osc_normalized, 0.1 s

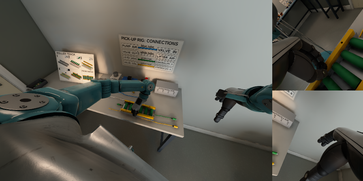R 459 -114 346, 0 0 -100, 100 0 0, 96, tips 15 -12 123, 21 106 124, 4 106 125. L 383 239 71, 0 0 -100, 100 1 0, 20, tips 17 -29 124, 24 -63 125, 7 -63 125. Base. Head 35 47. Camera 103 46 668, 56 39 -73, 57 -82 0

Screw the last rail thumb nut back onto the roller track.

[0.000, 0.000, 0.000, 0.000, 0.000, 0.000, -1.00, 0.000, 0.000, 0.000, 0.000, 0.000, 0.000, 0.000, 0.000, 0.000, 0.000, 0.000, 0.000, 0.000, 0.000, 0.000, 0.90, -0.009, 0.030, 0.006, 0.002, -0.011, 0.000, -0.005, -0.009, 0.000, 0.000, 0.000, 0.000, 0.000, 0.000]
